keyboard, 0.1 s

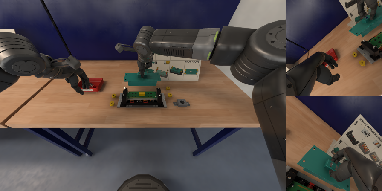R -6 298 473, 0 100 0, 0 0 100, 22, tips 15 28 124, 24 65 125, 7 65 125, -9 40 59, -21 39 53. L -269 286 325, 0 100 0, 0 0 -100, 21, tips 15 -29 125, 24 -64 125, 6 -65 125, -10 -41 66, -22 -39 59. Base. Head 0 36. Camera 414, 0 71 70, 100 0 0

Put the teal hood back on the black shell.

R> r1 s2 x15
